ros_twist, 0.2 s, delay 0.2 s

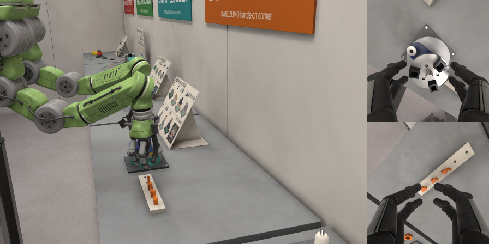R 455 -336 157, 0 0 -100, 64 77 0, 24, tips 18 -20 146, 18 20 146, -18 20 147, -18 -20 147. L 502 14 156, -1 -2 -100, 65 -76 1, 90, tips 18 54 147, 18 -52 147, -18 -52 147, -18 55 147. Base. Camera 303 -1471 645, 23 93 -30, 97 -25 -3

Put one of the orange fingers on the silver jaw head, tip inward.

right_twist: {linear: {x: 0.009, y: -0.017, z: -0.018}, angular: {x: 0.00, y: 0.00, z: 0.67}}
right_gripper: {position: 0.024}
right_thumb: {thumb_x: 0.000, thumb_y: 0.000, thumb_z: 0.000}
right_index: {index_x: 0.000, index_y: 0.000, index_z: 0.000}
right_middle: {middle_x: 0.000, middle_y: 0.000, middle_z: 0.000}
right_ring: {ring_x: 0.000, ring_y: 0.000, ring_z: 0.000}
left_twist: {linear: {x: 0.005, y: 0.008, z: 0.124}, angular: {x: 0.00, y: 0.00, z: 0.04}}
left_gripper: {position: 0.090}
left_thumb: {thumb_x: 0.000, thumb_y: 0.000, thumb_z: 0.000}
left_index: {index_x: 0.000, index_y: 0.000, index_z: 0.000}
left_middle: {middle_x: 0.000, middle_y: 0.000, middle_z: 0.000}
left_ring: {ring_x: 0.000, ring_y: 0.000, ring_z: 0.000}
cmd_vel: {linear: {x: 0.000, y: 0.000}, angular: {z: 0.00}}
